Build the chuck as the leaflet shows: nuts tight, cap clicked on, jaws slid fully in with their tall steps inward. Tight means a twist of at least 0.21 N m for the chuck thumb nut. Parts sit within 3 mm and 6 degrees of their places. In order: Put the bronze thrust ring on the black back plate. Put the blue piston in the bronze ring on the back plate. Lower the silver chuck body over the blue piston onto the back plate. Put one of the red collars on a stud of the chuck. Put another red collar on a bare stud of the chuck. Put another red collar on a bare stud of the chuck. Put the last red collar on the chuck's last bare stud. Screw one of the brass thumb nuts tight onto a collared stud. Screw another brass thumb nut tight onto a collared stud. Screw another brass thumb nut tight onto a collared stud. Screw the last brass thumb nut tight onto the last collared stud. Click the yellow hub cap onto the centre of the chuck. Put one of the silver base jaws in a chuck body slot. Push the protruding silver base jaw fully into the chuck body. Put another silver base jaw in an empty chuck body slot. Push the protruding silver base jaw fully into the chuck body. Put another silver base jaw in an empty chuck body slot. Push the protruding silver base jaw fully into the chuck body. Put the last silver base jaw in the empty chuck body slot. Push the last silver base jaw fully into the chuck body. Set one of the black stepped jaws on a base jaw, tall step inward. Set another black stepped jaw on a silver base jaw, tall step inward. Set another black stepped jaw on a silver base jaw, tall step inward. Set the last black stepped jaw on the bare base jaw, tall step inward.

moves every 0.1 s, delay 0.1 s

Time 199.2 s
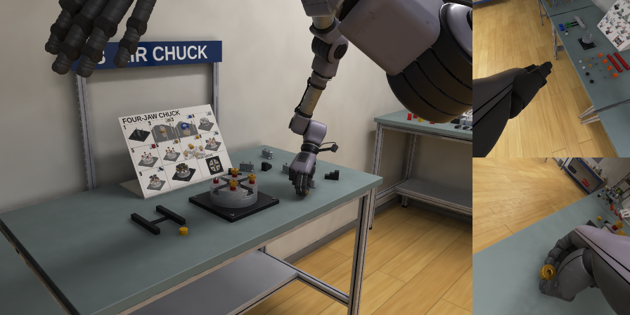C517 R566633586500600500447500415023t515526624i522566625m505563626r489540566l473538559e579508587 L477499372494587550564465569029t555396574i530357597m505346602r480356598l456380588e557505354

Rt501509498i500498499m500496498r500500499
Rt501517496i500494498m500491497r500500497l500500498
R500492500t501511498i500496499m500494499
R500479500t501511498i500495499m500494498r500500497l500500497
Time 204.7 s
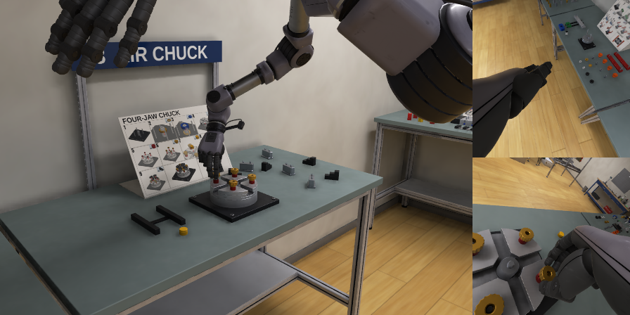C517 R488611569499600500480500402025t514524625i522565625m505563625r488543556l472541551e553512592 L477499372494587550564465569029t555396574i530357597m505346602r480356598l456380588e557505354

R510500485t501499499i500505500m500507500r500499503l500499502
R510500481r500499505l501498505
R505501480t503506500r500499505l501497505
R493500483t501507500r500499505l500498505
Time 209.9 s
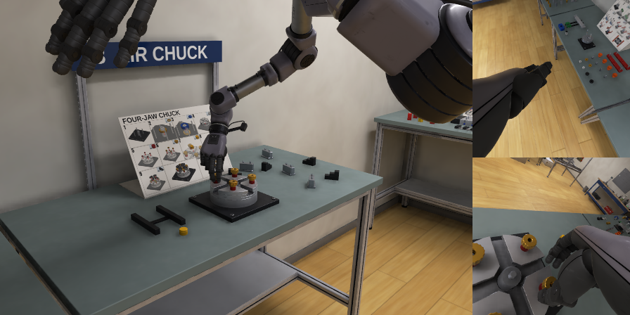C517 R491612564499600501480501402042t513514625i523571625m505571625r489540566l473537559e556513590 L478499372494586550564465569029t555396574i530357597m505346602r480356598l456380588e557505354

R484500489t502508499
R478500499t500505500
R477499509t497504500
R485500518t495499500
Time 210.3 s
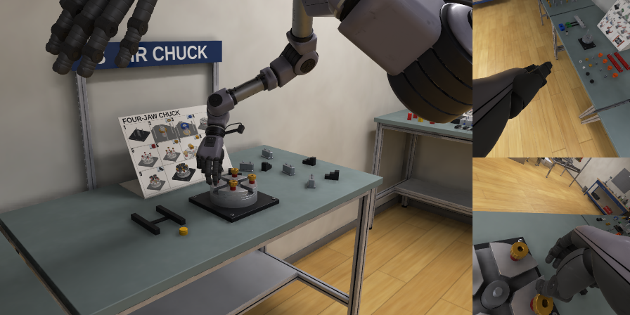C517 R486612559500600500479500402030t520526624i523571625m505571625r489540566l473537559e555517586 L478499372494587550564465569029t555396574i530357597m505346602r480356598l456380589e557505354

R497500522t495495500
R510501518t496493501
R518501512t498490501
R523502502t501489502
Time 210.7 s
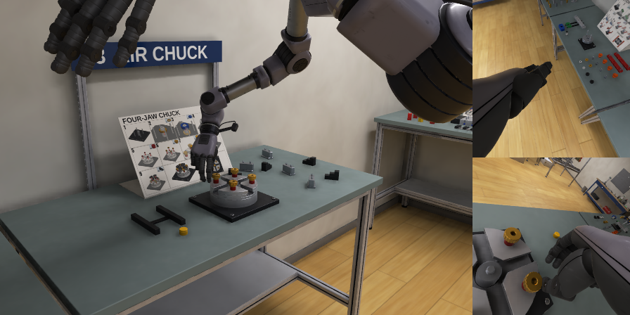C517 R483611565499600500480500402026t513530623i523571625m505571625r489540566l473537559e551516588 L477499372494587550564465569029t555396574i530357597m505346602r480356598l456380588e557505354

R525502493t506491501
R520502485t509499501
R510501481t509506500
R494500484t505508500
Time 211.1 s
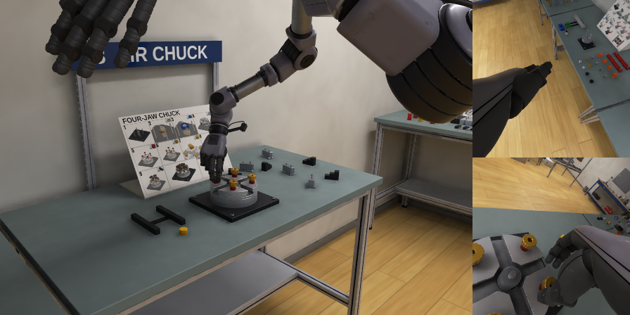C517 R491612564499600501480500402042t514513625i523571625m505571625r489540566l473537559e556514590 L478499372494587550564465569029t555396574i530357597m505346602r480356598l456380588e557505354

R484500490t502507499
R479500500t498505499
R477500509
R482500519
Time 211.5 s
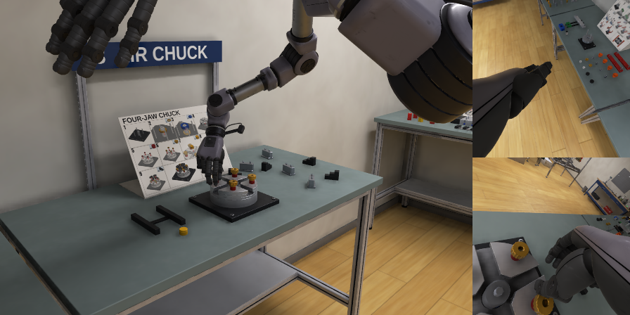C517 R487612559500600500479500402031t522525624i523571625m505571625r489540566l473537559e555517586 L478499372494587550564465569029t555396574i530357597m505346602r480356598l456380588e557505354

R493500526t493494501
R511501525t495492502
R523501521t497492501 Ll500501501
R519500510t499495501 Ll500498497
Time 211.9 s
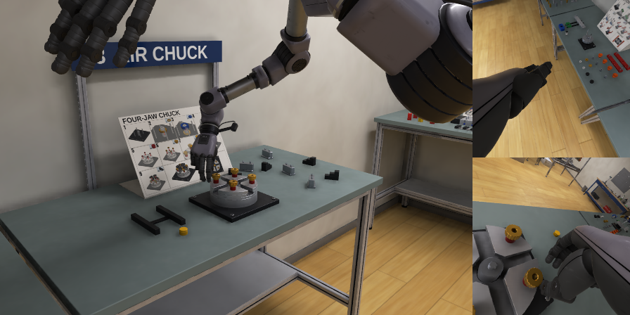C517 R483612567499600500480500402032t513524624i523571625m505571625r489540566l473537559e550515589 L477499372494587550564465569029t555396574i530357597m505346602r480356598l456380588e557505354

R508500502t501499500
Rt503502500
hold
hold
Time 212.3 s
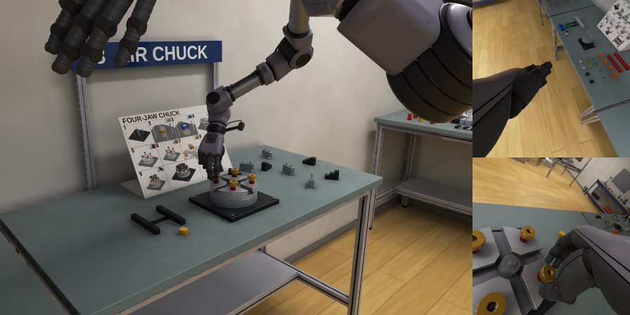C517 R488612569499600500480500402035t513521625i523571625m505571625r489540566l473537559e552513591 L477499372494587550564465569029t555396574i530357597m505346602r480356598l456380589e557505354

hold
R501500500500501499500t500502500m500499500
R501500500499503499500t500505500i500496500m500496500
R501500500499505500500t500505500
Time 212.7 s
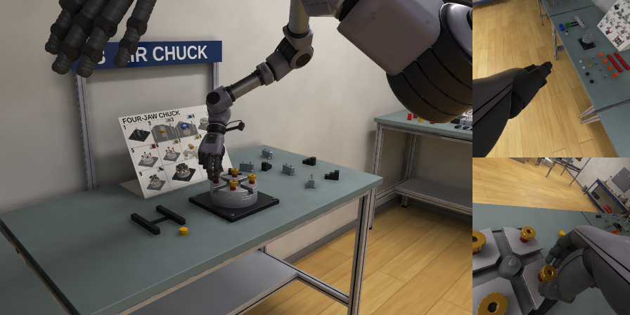C517 R488612569500600500479500402032t515523624i523571625m505570625r489540566l473537559e552513591 L477499372494587550564465569029t555396574i530357597m505346602r480356598l456380588e557505354

R500500500500507500500t500505500i500496500m500496500
R500500500500512500500t500500499i500496501m500496501
R500500499500519500500t500499500m500496501
R500500499500530500500i500495500m500495500
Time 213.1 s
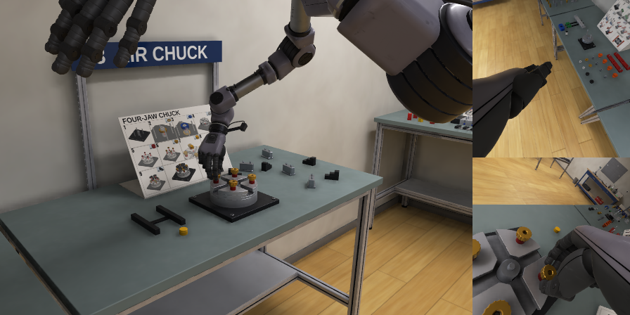C517 R488612569500600500465500406025t515526624i522566626m505565626r489540566l473537559e554511592 L477499372494587550564465569029t555396574i530357597m505346602r480356598l456380588e557505354

R501500500501540500500t501503500m500497499
R501500500500532500500t502517496i499491497m500491496r500500498l500500499
R501500500500516501500t503530489i499485494m500486493r500500497l500500497
Rt504534485i499482492m500481490r500500497
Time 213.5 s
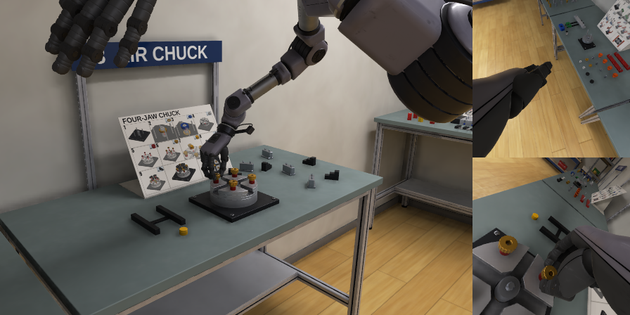C517 R488612569501600499429500430020t515528624i522562625m505564626r489540565l473537559e563510591 L478499372494587550564465569029t555396574i530357597m505346602r480356598l456380588e557505354

Rt503528489i499485494m500484492r500500497l500500498
Rt503522492i499488496m500487494r500500497l500500498
Rr500500497l500500498
R500499501r500500497l500500498
